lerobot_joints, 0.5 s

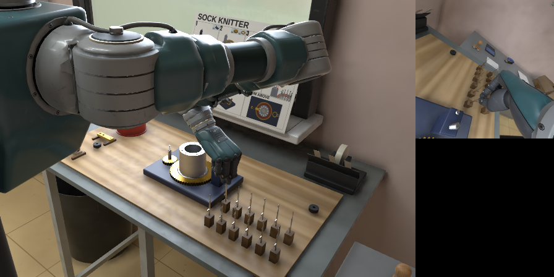R joints 89 28 -121 102 -96 102 4, 430 -170 109, -3 -10 -99, -29 -95 10, 0, tips 15 39 125, 17 50 125, 6 44 70, -10 40 62, -21 40 56. Torso joints 808. Base. Camera -275 -455 636, 79 38 -48, 45 -89 4
{"j1.pos": 88.6, "j2.pos": 27.7, "j3.pos": -121.1, "j4.pos": 102.0, "j5.pos": -95.9, "j6.pos": 102.1, "j7.pos": 3.8, "grip.pos": 0, "thumb_x.pos": 14.6, "thumb_y.pos": 39.3, "thumb_z.pos": 124.6, "index_x.pos": 17.1, "index_y.pos": 50.1, "index_z.pos": 125.1, "middle_x.pos": 6.4, "middle_y.pos": 43.6, "middle_z.pos": 70.5, "ring_x.pos": -9.6, "ring_y.pos": 40.2, "ring_z.pos": 62.5, "little_x.pos": -20.7, "little_y.pos": 39.5, "little_z.pos": 56.3, "t1.pos": 807.7, "forward.pos": 0.0, "left.pos": 0.0, "turn_left.pos": 0.0}

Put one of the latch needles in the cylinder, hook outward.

{"j1.pos": 101.1, "j2.pos": 26.2, "j3.pos": -122.1, "j4.pos": 112.3, "j5.pos": -93.7, "j6.pos": 103.7, "j7.pos": -3.8, "grip.pos": 0, "thumb_x.pos": 17.6, "thumb_y.pos": 55.5, "thumb_z.pos": 118.7, "index_x.pos": 18.7, "index_y.pos": 41.8, "index_z.pos": 121.4, "middle_x.pos": 6.4, "middle_y.pos": 43.6, "middle_z.pos": 64.6, "ring_x.pos": -9.5, "ring_y.pos": 41.1, "ring_z.pos": 57.0, "little_x.pos": -21.0, "little_y.pos": 40.6, "little_z.pos": 52.3, "t1.pos": 805.9, "forward.pos": 0.0, "left.pos": 0.1, "turn_left.pos": 0.0}
